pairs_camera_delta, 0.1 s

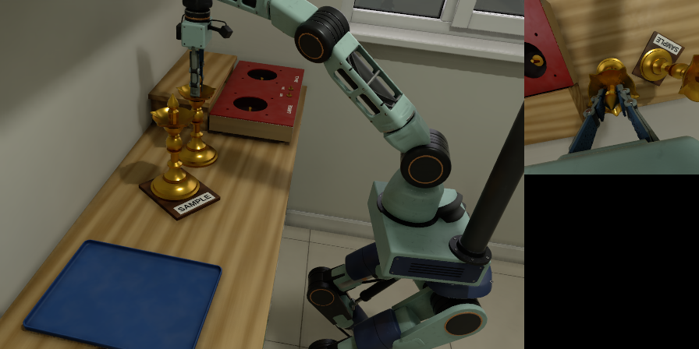R -179 -241 1229, -9 82 56, -11 55 -83, 25. Base. Camera 739, 9 -82 -57

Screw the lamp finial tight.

position x=+0 y=+0 z=+0 rotation rx=-0.2 ry=+1.5 rz=+1.0 grip=-25 | base forward=+0 left=+0 turn_left=+0.0
